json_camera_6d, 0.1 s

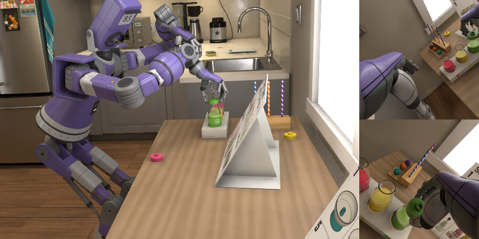R 139 -81 1648, 8 96 28, 100 -7 -4, 37, tips 15 18 124, 24 71 125, 6 70 125, -10 43 56. L 32 -302 1907, 7 96 28, -96 -2 29, 96, tips 15 12 123, 21 -106 124, 4 -106 125, -13 -107 122. Base. Camera 548, -6 -96 -28
{"right": {"position": [0.139, -0.081, 1.648], "rotation": [0.018, -0.282, 0.959, 0.997, -0.073, -0.041], "gripper": 0.037, "thumb": [0.015, 0.018, 0.124], "index": [0.024, 0.071, 0.125], "middle": [0.006, 0.070, 0.125], "ring": [-0.010, 0.043, 0.056]}, "left": {"position": [0.032, -0.302, 1.907], "rotation": [-0.280, 0.290, -0.915, -0.958, -0.019, 0.287], "gripper": 0.096, "thumb": [0.015, 0.012, 0.123], "index": [0.021, -0.106, 0.124], "middle": [0.004, -0.106, 0.125], "ring": [-0.013, -0.107, 0.122]}, "base": [0.000, 0.000, 0.000]}

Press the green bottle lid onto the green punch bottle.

{"right": {"position": [0.139, -0.081, 1.647], "rotation": [0.017, -0.281, 0.959, 0.997, -0.063, -0.036], "gripper": 0.022, "thumb": [0.019, 0.058, 0.110], "index": [0.021, 0.051, 0.120], "middle": [0.006, 0.051, 0.117], "ring": [-0.010, 0.042, 0.056]}, "left": {"position": [0.033, -0.301, 1.907], "rotation": [-0.279, 0.290, -0.915, -0.958, -0.020, 0.286], "gripper": 0.096, "thumb": [0.015, 0.012, 0.123], "index": [0.021, -0.106, 0.124], "middle": [0.004, -0.106, 0.125], "ring": [-0.013, -0.107, 0.122]}, "base": [0.000, 0.000, 0.000]}
